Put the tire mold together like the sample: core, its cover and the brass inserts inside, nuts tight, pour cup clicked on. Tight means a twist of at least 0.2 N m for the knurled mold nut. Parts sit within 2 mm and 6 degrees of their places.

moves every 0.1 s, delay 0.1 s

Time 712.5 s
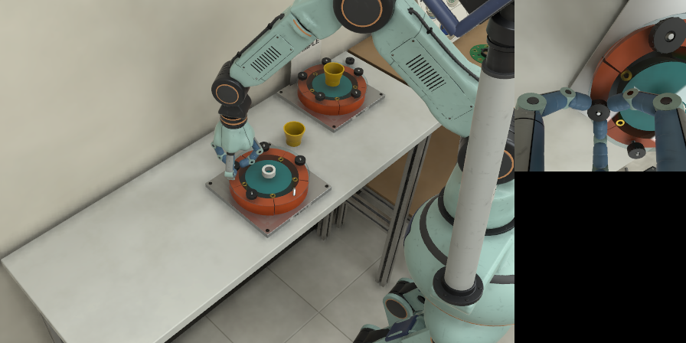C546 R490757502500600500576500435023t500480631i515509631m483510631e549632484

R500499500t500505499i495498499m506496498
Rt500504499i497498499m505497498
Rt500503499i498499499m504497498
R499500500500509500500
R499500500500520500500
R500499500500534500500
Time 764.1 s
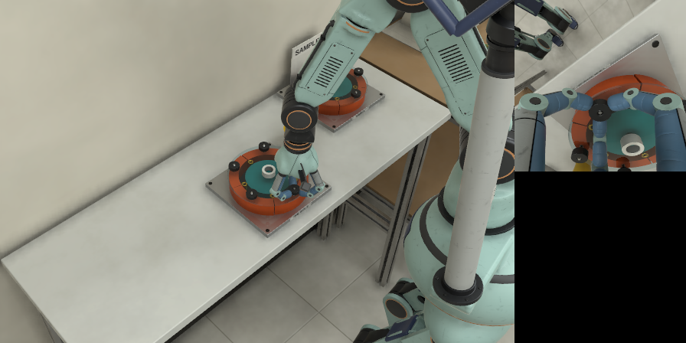C546 R524756482500600500411500546021t500481632i516509632m484509632e565617476

R500499499500554500500
R500499499500553500500
R500500499500553500500
R500499499500553500500
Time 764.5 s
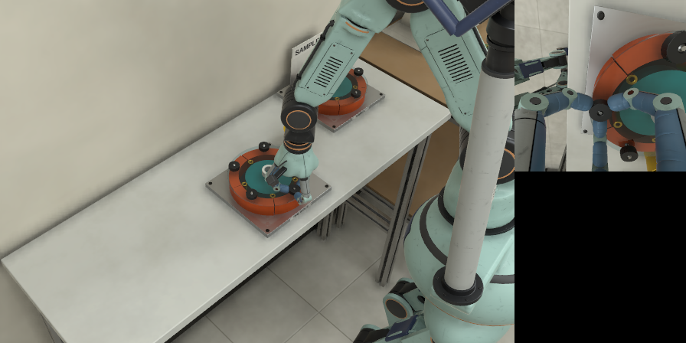C546 R524756482500600500471500596021t500482632i516509632m484509632e565617476

R500499499501554500500
R500500499501553500500
R500500499500553500500
R500499499500553500500
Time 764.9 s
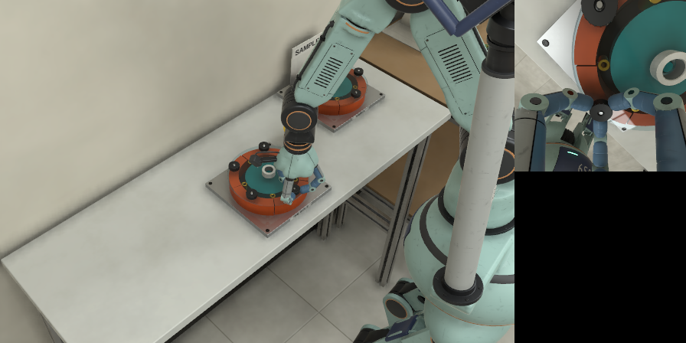C546 R524756482500600500540500592021t500482632i517509632m484509632e565617476

R499499499500554500500
R499500499500554500500
R500500500501546500500
R500499500501535500500
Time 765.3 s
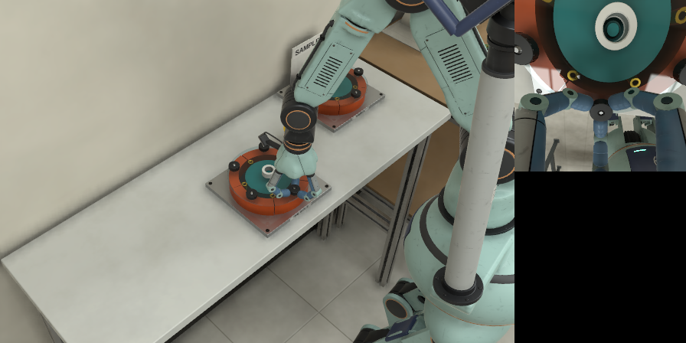C546 R524757482500600499596500527021t500482632i517509632m485509632e564617476

R500499500500520500500
R500499500500508500500m504495497
hold
hold
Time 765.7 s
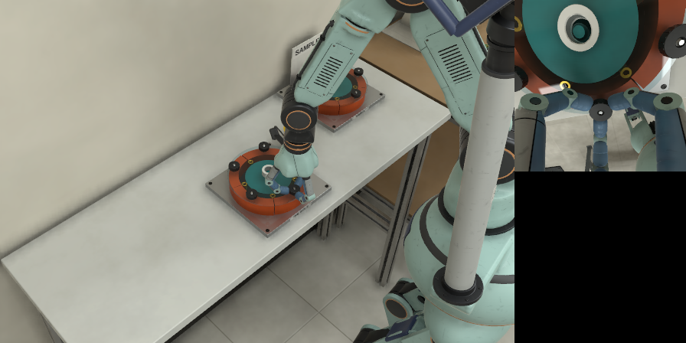C546 R524756482500600500600500502021t500482632i517509632m485509632e565617476

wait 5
Rt500503499i496498498m502496498
Rt500501500i499499500m501499500
Rt500498500i501501500m499501500
Rt500496500i503502500m497502500
Rt500494500i505503500m495503500
Rt500495500i505503500m495503500
Ri502502500
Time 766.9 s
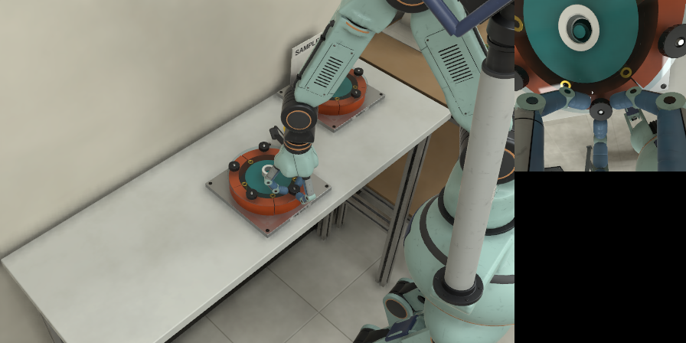C546 R524756482500600500600500502028t500478633i520511632m482511632e565617476

hold
R500500500500497500500
R500499500500487500500
R500499500500474500500
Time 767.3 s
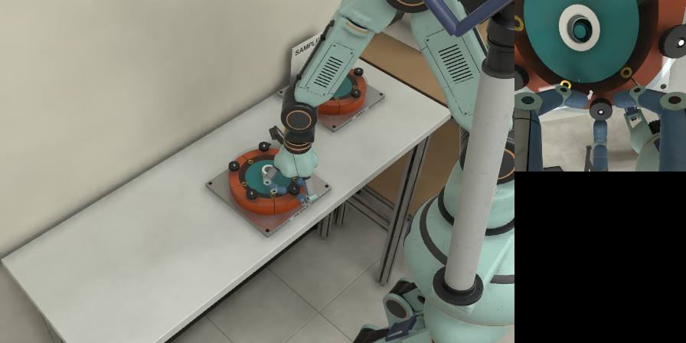C546 R524756482500600500600500504035t500475633i522513632m478513632e565617476

R500500500500460500500
R500500500500451500500
R500500500500448500500
R500500500500447500500
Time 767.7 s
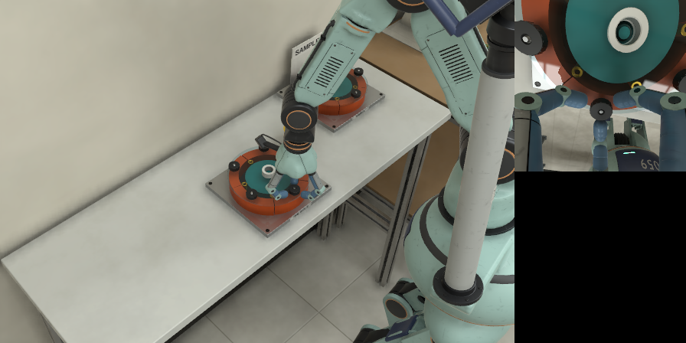C546 R524756482500600500583500555035t500475633i522513632m478513632e565617476

R500500500500447500500
R500500500500447500500
R500500500499447500500
R500501500499447500500
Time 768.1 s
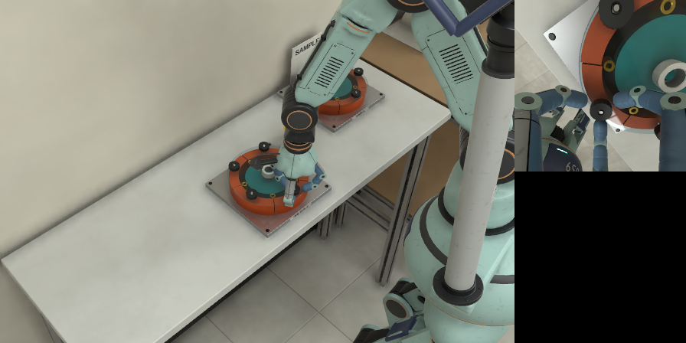C546 R524756482500600500528500596035t500475633i522513632m478513632e565617476

R500501500500446500500
R500500500500446500500
R500499501500447500500
R500499501500447500500
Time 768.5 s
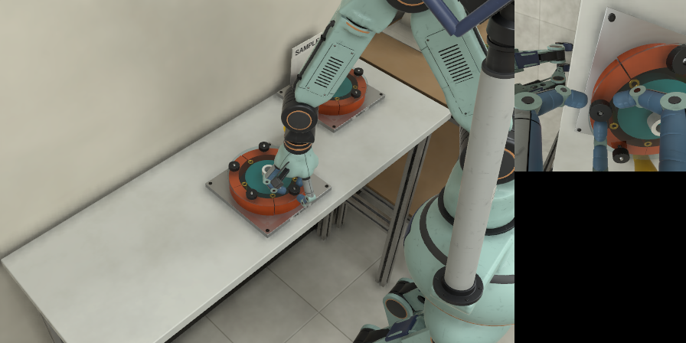C546 R524756482500600500442500581035t500475633i522513632m478513632e565617476

R500500500500446500500
R500500499500446500500
R500500500500447500500
R499500500500447500500
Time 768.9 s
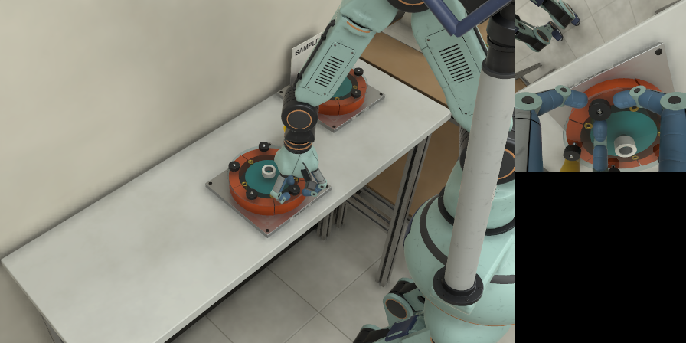C546 R524756482500600500401500514035t500475633i522513632m478513632e565617476

R499500500500446500500
R500500500500447500500
R500500500500447500500
R500500500500447500500
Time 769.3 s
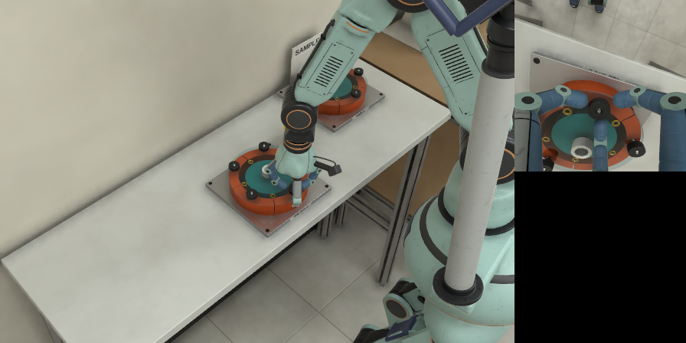C546 R523756482500600500421500439035t500475633i522513632m478513632e565617476

R500500500500446500500
R500500500500447500500
R500500500500447500500
R500500500500447500500
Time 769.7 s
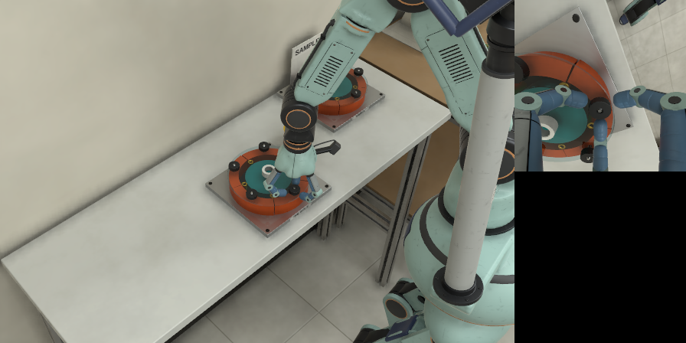C546 R523756482500600500489500401035t500475633i522513632m478513632e565617476

R500499500500447500500
R500499500500450500500
R500500500500460501500
R500500500500472501500
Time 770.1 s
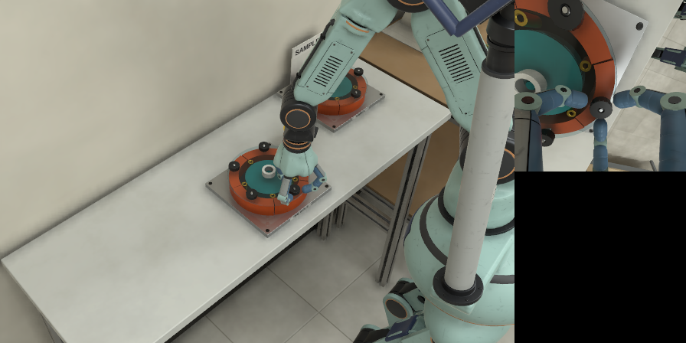C546 R523756482500600500562499422035t500475633i522513632m478513632e565617476

R500500500500486500500
R500500500
hold
hold
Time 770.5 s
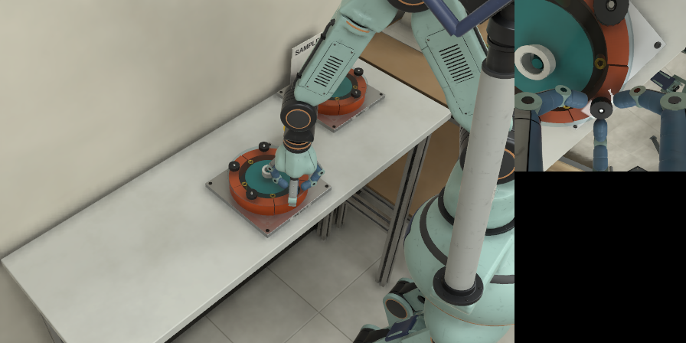C546 R523756482500600500580500440035t500475633i522513632m478513632e565617476

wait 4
Rt500510500i493496500m507496500
Rt500513500i490494500m510494500
Ri490494500m510494500
Rt500498499i499499499m500500499
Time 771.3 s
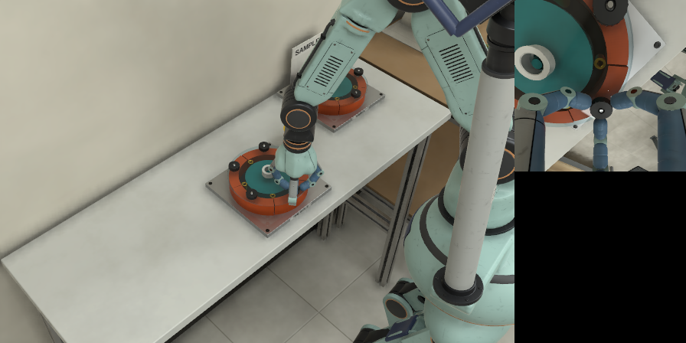C546 R523756482500600500580500440023t500482633i518510633m483510633e565617476

R501501500t500500496i497498495m501499496
Rt500502496i495497494m504498495
Rt500502498i496498497m503499498
Rt500503499i496498498m503498499
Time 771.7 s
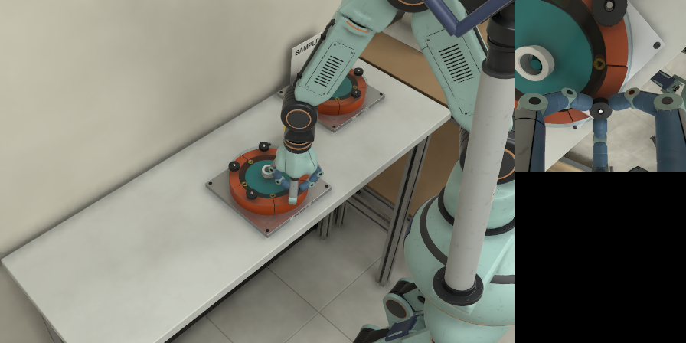C546 R524756482500600500580500440022t500481632i517510632m484509631e565617476

hold
Ri496497498
R500500500500503500500
R500500500500513500500
R500500500500526500500
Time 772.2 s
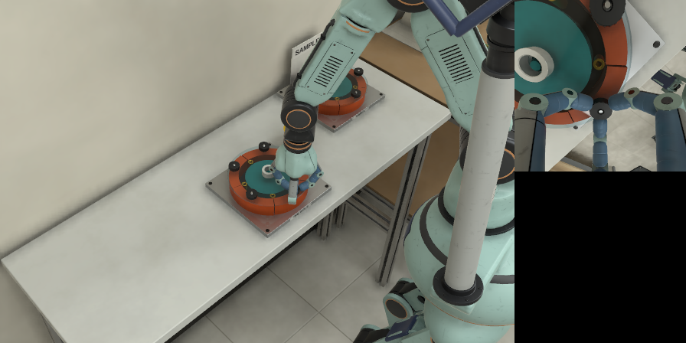C546 R524756482500600500577500437021t500482632i517509632m484509632e565617476

R500500500500539500500
R500500500500548500500
R500500500500552500500t500504498i495497497m504498498
R500500500500554500500i494497497m505497497
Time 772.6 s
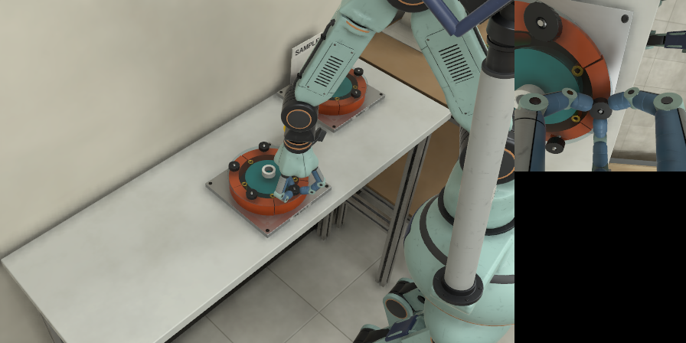C546 R523756482500600500526500404021t500482632i517509632m484509632e565617476

R500500499500554500500t500505498i493497497
R500500499500554499500
R500500499500553499500
R500501499500553500500
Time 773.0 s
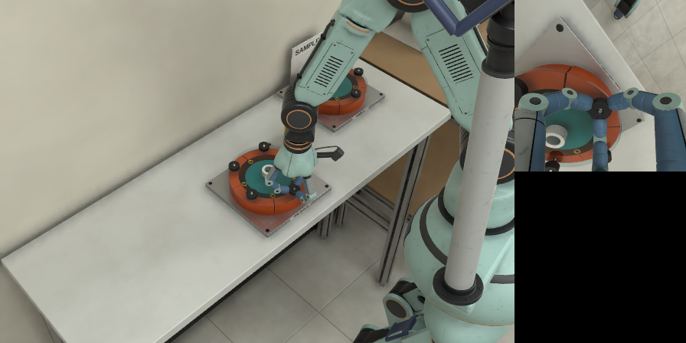C546 R524756482500600500448500414021t500481632i516509632m484509631e565617476

R501501499500553500500
R500501499500554500500
R500501499500553500500
R500501499500553500500
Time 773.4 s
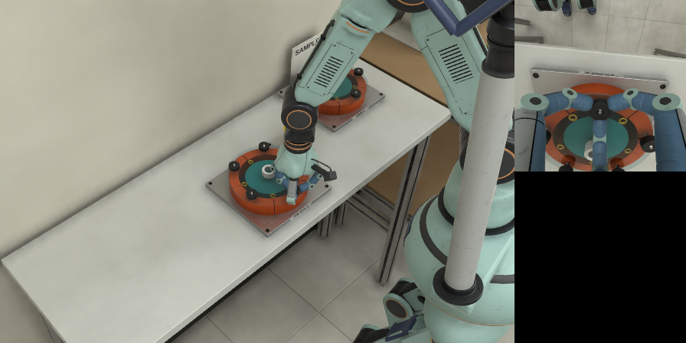C546 R524756482500600500403500477020t500482632i516509632m484509632e565617476

R500500499500554500500
R499500499500554500500i496496497
R499501499500554500500
R500501499500554500500
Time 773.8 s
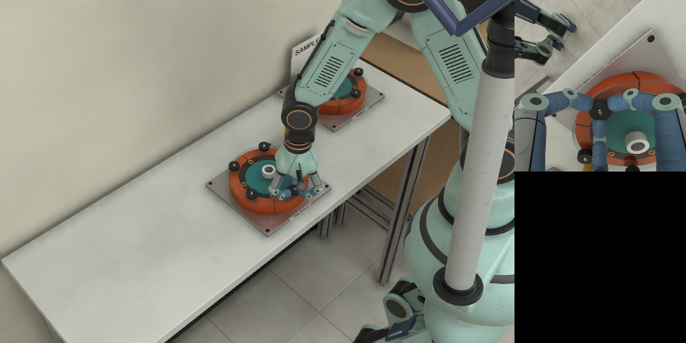C546 R524756482500600500416500554020t500482632i516509632m484509632e565617476

R500501499500553500500
R500501499500554500500
R499501500500554500500
R499501500500554500500
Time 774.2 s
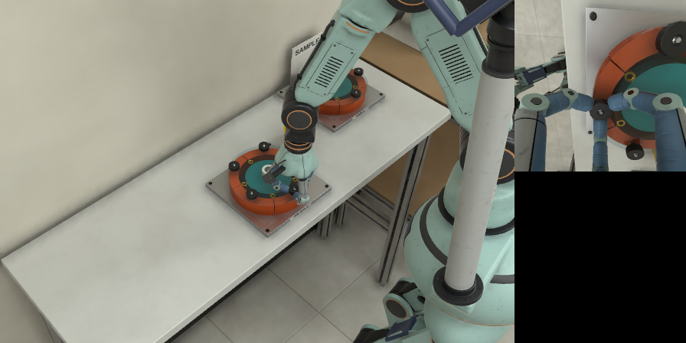C546 R524756482500600500481500598021t500483632i516509632m484510632e565617476

R499501500500553500500
R499501500500554500500
R499500500501553500500
R499500500501553500500
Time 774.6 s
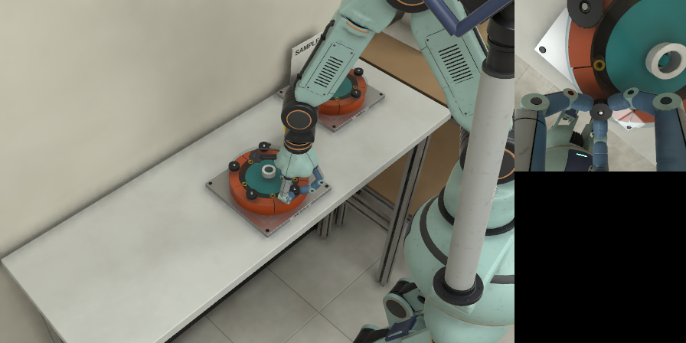C546 R524756482500600500557500582020t500483632i517509632m484510631e565617476

R499501499500554500500
R499501499500550500500
R500500500500540500500
R500500500500528500500i493496496m504495498
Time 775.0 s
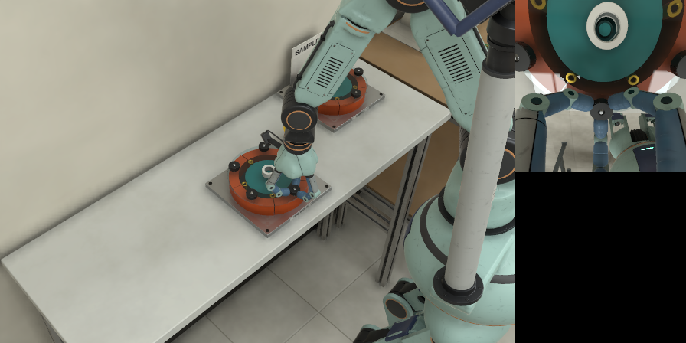C546 R524756482500600500598500520021t500483632i517509632m485510631e565617476

R500500500500514500500t500503498i494497496
Rt500502498i495498497m502497499
hold
Ri496497498
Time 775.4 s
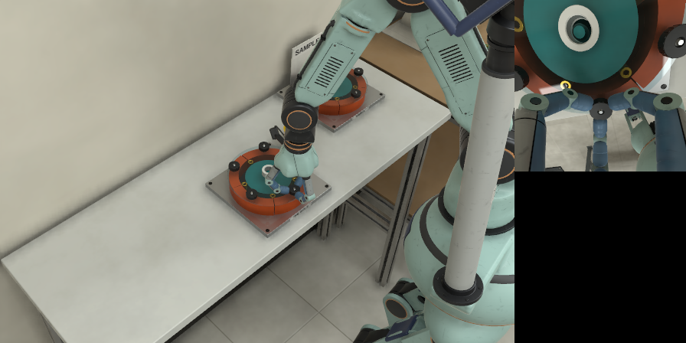C546 R524756482500600500600500502021t500482632i517509632m484509632e565617476

Rt500502499i497498499m501498499
Rt500501500i499500500m500499500
Rt500498500i501501500m499501500
Rt500496500i503502500m497502500
Rt500494500i505503499m495503500
Rt500495500i505503500m495503500
Ri502502500
hold
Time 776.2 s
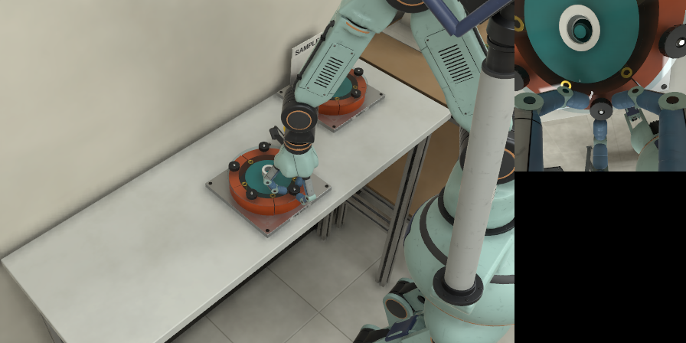C546 R524756482500600500600500502030t500477632i521512632m480511632e565617476

R500500500500497500500
R500501500500487500500t500500501
R500501500500474500500
R500500501500461500500i500500501
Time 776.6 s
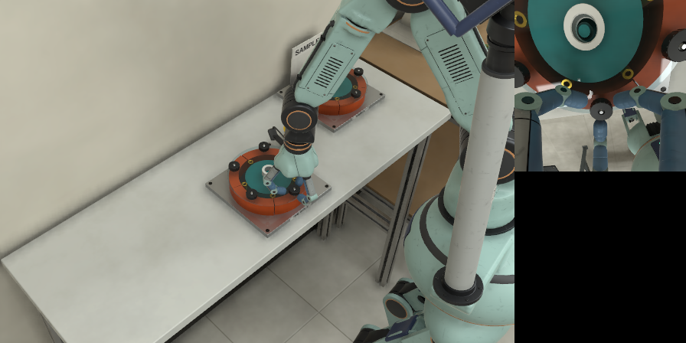C546 R524756482500600500599500511035t500475632i522513632m478513632e565617476

R500500501500451500500
R500500500500448500500
R500500500500446500500
R500499500500446500500
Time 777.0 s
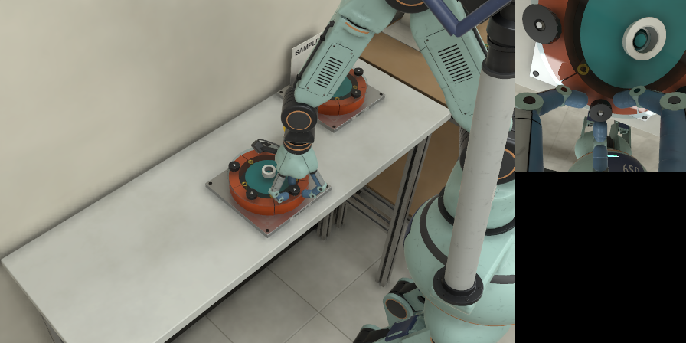C546 R523757482500600500571500570035t500475633i522513633m478513632e564617476

R500499500500446500500
R500500500500447500500
R500501500500447500500
R500501500500447500500
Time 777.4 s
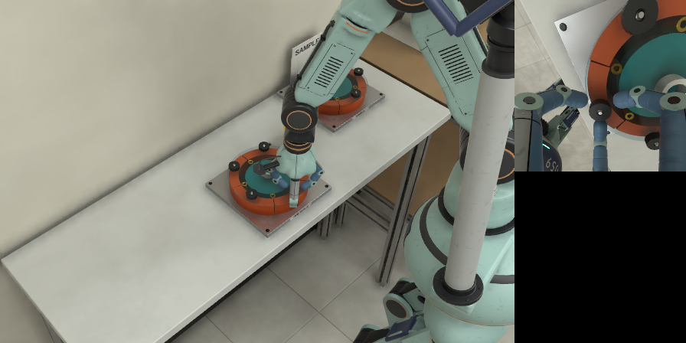C546 R523756482500600500498500600035t500475633i522513633m478513632e565617476

R500500500500447500500
R500500500500446500500
R500500500500446500500
R500501500500447500500
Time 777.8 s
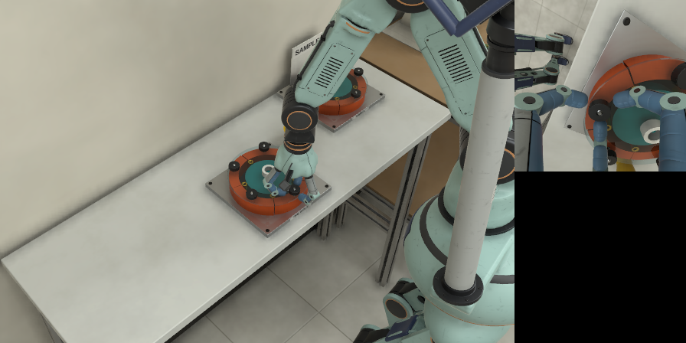C546 R523756482500600500427500568035t500475633i522513633m478513632e565617476

R500501500500447500500
R500501500500446499500
R500500500500447499500
R500500499500447500500
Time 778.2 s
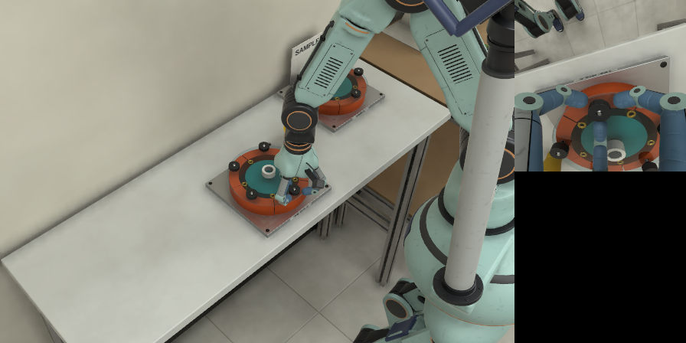C546 R524757482500600500400500494035t500475633i522513633m478513632e564618476

R500500499500446500500
R501500499500447500500
R501500500500447500500
R500500501500447500500
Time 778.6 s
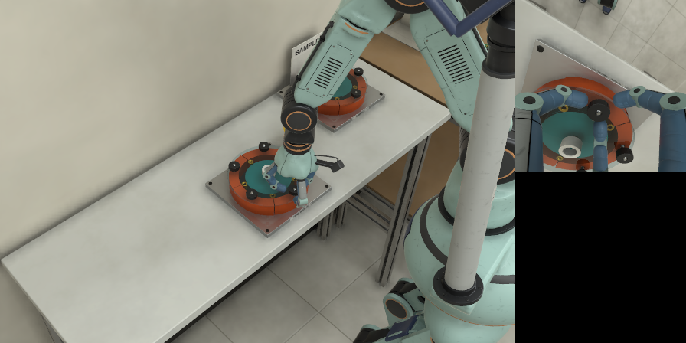C546 R524757482500600500435500424035t500475633i522513633m478513632e564617476

R499500501500446500500
R499500500500447500500
R500499500500446500500
R500499500500446500500
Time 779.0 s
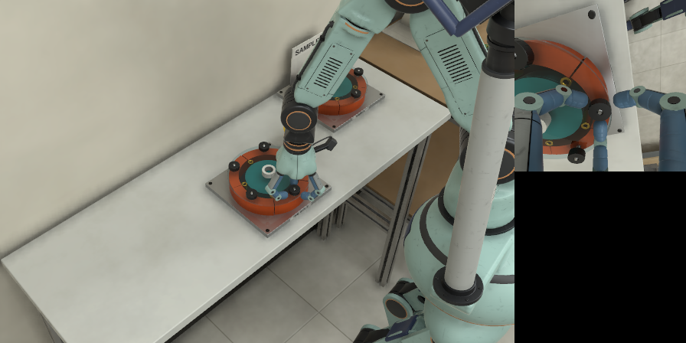C546 R524757482500600500508500400035t500475633i522513633m478513632e564618476

R500500500500451500500
R500500500500460500500
R500500500500472500500
R500500500500486500500
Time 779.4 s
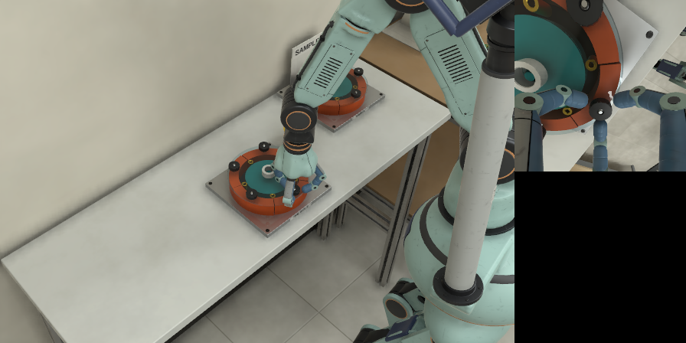C546 R524757482500600500572500431035t500475633i522513633m478513632e564617476

hold
hold
Rt500502500i498498500m501499501
Rt500512500i489493500m510494501
hold
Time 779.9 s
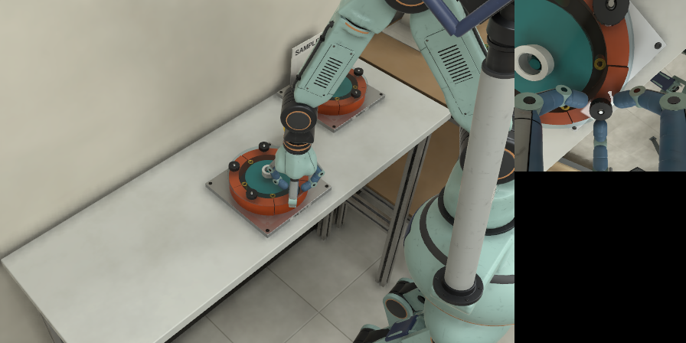C546 R524757482500600500580500440034t500475633i522513633m478513632e564617476

Rt500507499i493496499
Rt500498497i498499496m500500497
Rt500500496i495497494m503498495
hold
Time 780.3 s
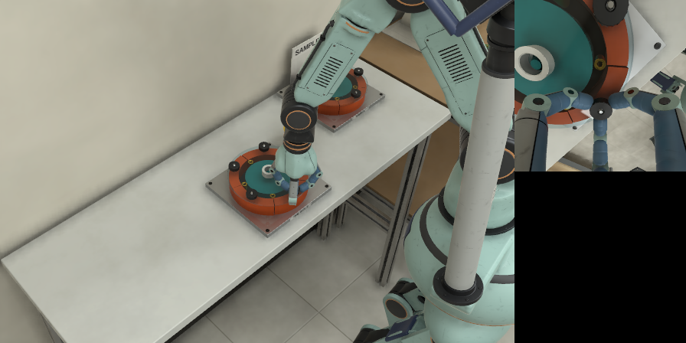C546 R524756482500600500580500440022t500481634i517510634m484509634e565617476

Ri496497497m502499498
hold
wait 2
R500499500500508500500
R500500500500519500500
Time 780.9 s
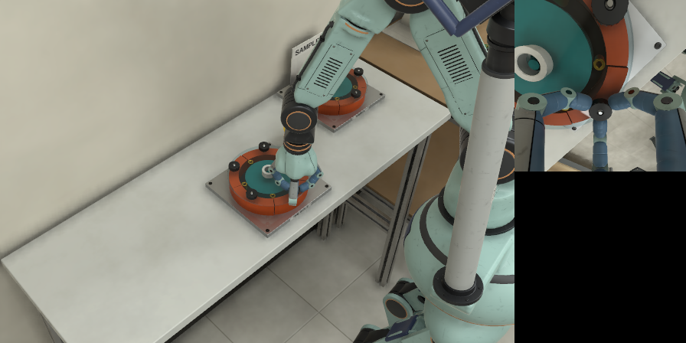C546 R524757482500600500579500439023t500480632i517509632m484509632e564618476

R500500500500533500500m501499499
R500499500500545500500
R501499500500552500500i495498497m502499498
R501499500500554500500t500503499m503498498
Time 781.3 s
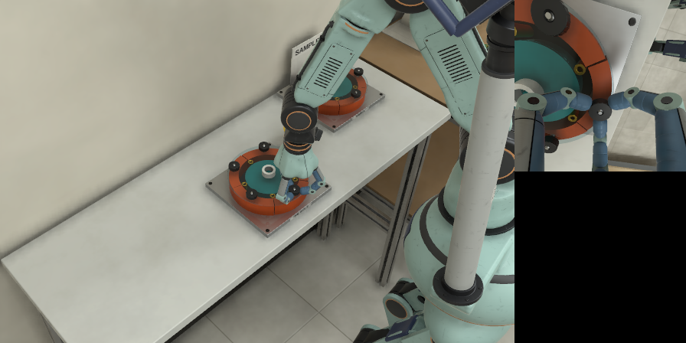C546 R524757482500600500536500407023t500480632i517509632m484509632e564617476

R501499500500554500500t500503498i494497496
R501499499500554500500
R500499499500554500500t500505498i493496496m506496497
R500500500500554500500i494496497
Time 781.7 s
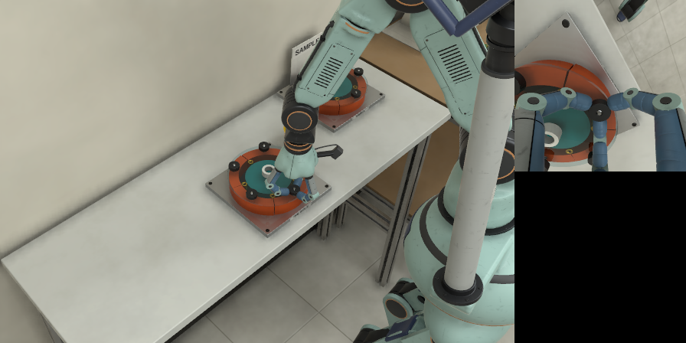C546 R524757482500600500458500409022t500480632i516509632m483509632e565617476

R500500500500553500500
R500499500500553500500
R500499500500554500500
R500500500500554500500
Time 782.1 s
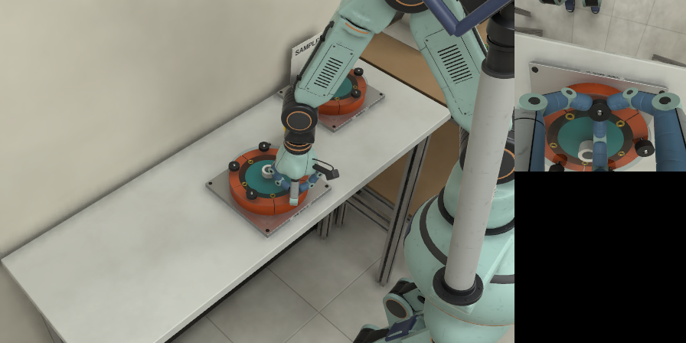C546 R524757482500600500405500468021t500481632i516508632m484509632e564617476

R500500500500554500500
R500500500500553500500
R500500500500553500500
R500499499500553500500
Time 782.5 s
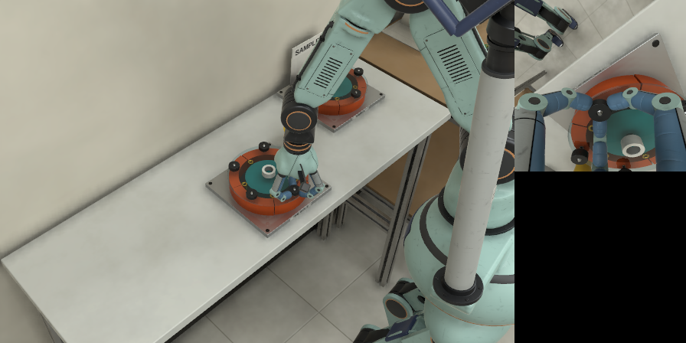C546 R524757482500600500411500546021t500481632i516508632m484509632e564618476

R500500499500553500500
R499500500500554500500
R499499500500553500500
R500499500500553500500
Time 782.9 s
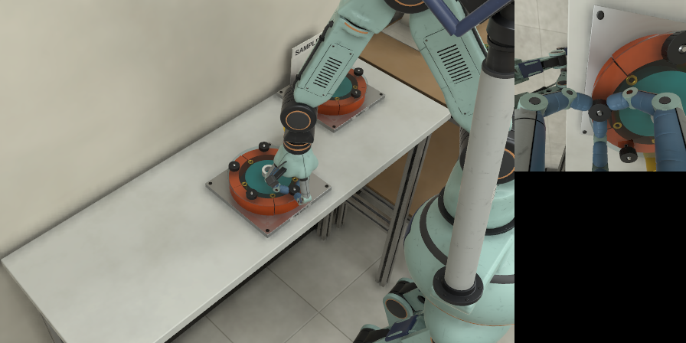C546 R524757483500600500471500596021t500481632i516508632m484509632e564618476

R500499500501554500500
R500500499501554500500
R500500499500554501500i493498496m504494497
R501500499500553500500
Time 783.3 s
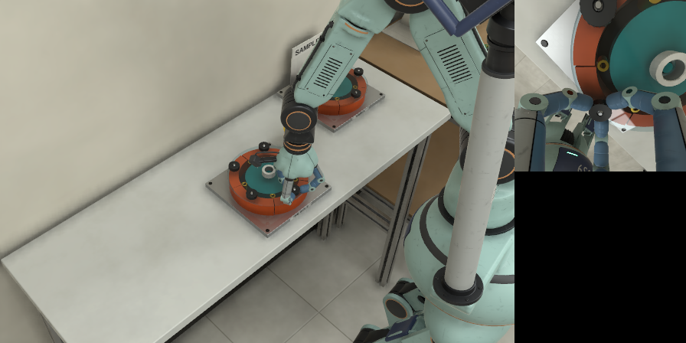C546 R524757483500600500540500592021t500482632i517507632m485511632e564618476

R501500499500554500500i492500496m502492497
R500500500500553500500t500502498i493502497m500493498
R500500500500540500500i491503497m501493498
R501500499500523500500t500503499i490503497m504494497
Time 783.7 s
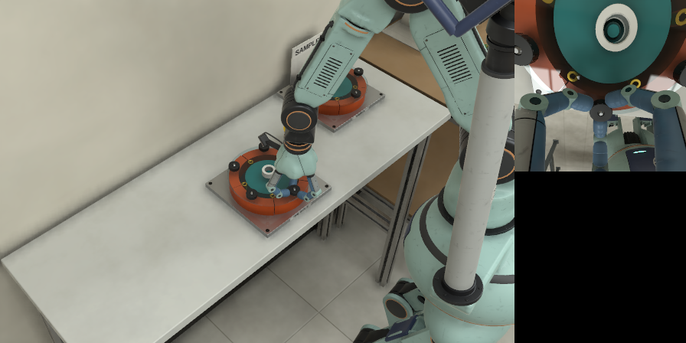C546 R523757482500600500596500529021t500482631i518505632m484509632e564617476

R501500499500513500500i490502496
R500500500500499500500
Rt500504498m503493497
hold
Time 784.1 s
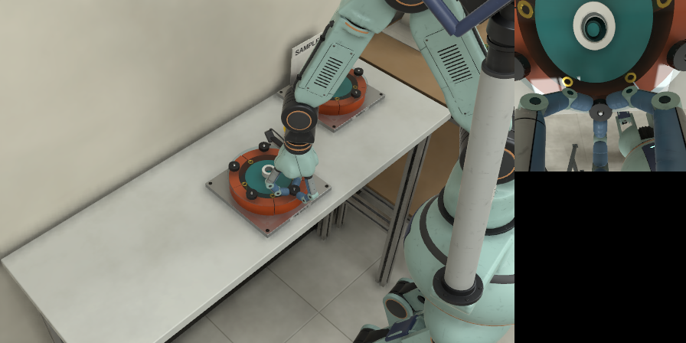C546 R524757482500600500598500519021t500482632i517507632m484509632e564617476

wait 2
Rt500503498i492501496m504495497
Rt500501500i496500499m502498499
Rt500499500i501500500m499500500
Rt500497500i502502500m497501500
Rt500495500i504503500m495502500
Rt500494501i504505500m494503500
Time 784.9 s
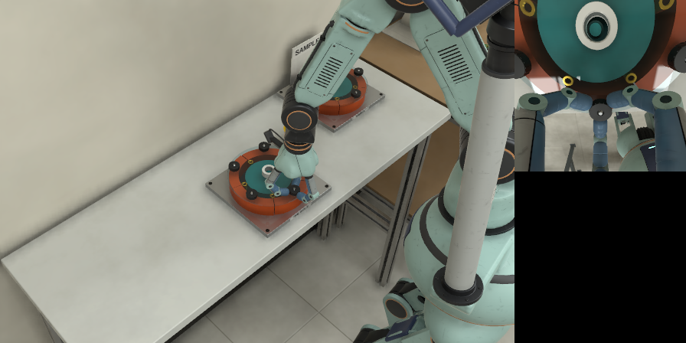C546 R524757482500600500598500519024t500480632i519507633m483510633e564617476

Rt500496500i503504500m496502500
Rt500498500m498501500
R500500500500499500500
R500500500500491500500
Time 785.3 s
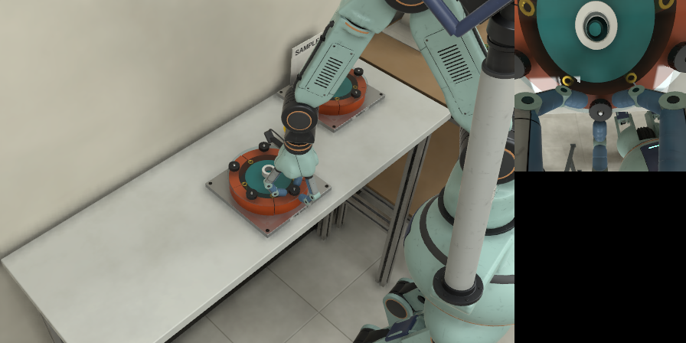C546 R524757482500600500598500519034t500475632i522512632m478512633e564617476

R500499500500480500500
R500499499500466500500
R499500499500454500500
R500500500500448500500
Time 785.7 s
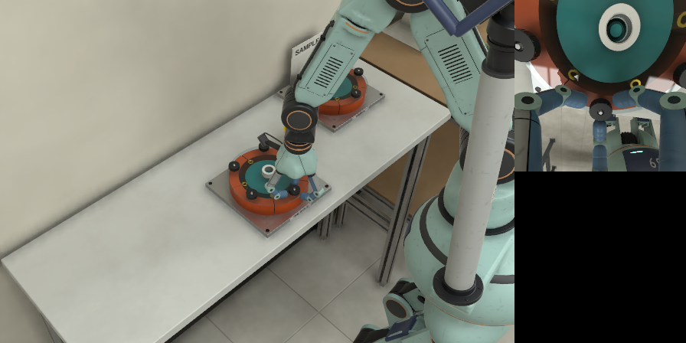C546 R524757482500600500588500547035t500475632i522512632m478512633e565617476

R500500501500447500500
R500500501500447500500
R500500501500447500500
R500500501500446500500
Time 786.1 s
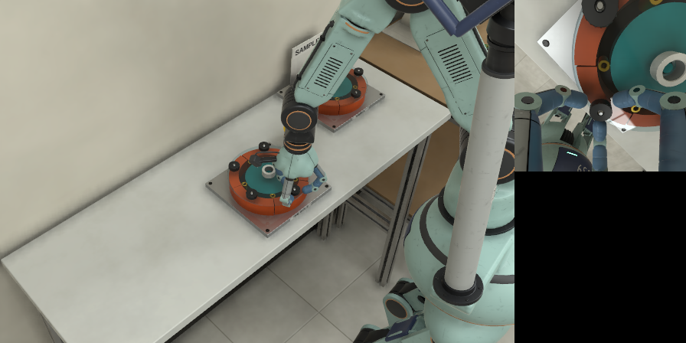C546 R524757482500600500530500595035t500475632i522512632m478512633e564617476

R500500500500447500500
R500500500500456500500
R500500500500467500500
R500500500500481500500
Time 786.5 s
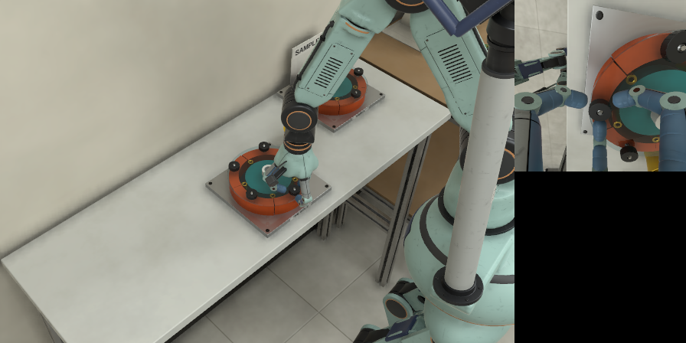C546 R524757482500600500463500593035t500475632i522512632m478512633e565617476

R500500500500493500500
hold
hold
Rt500510500i492496500m508496500
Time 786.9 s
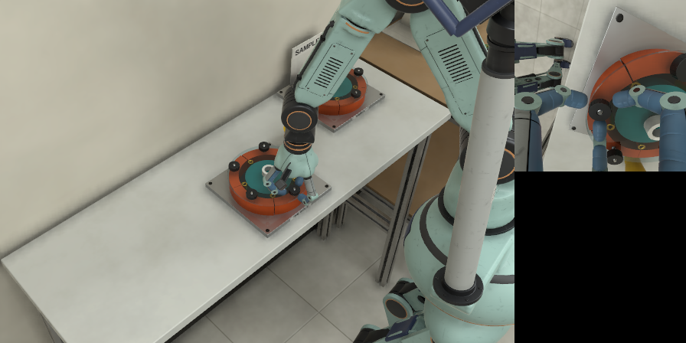C546 R524757483500600500442500581035t500475632i522512632m478512633e565617476

Rt500513500i490495500m511495500
Rt500512500i489495500m511494500
R500500500t500499499i499500499m501499499
Rt500505495i491495493m509495493
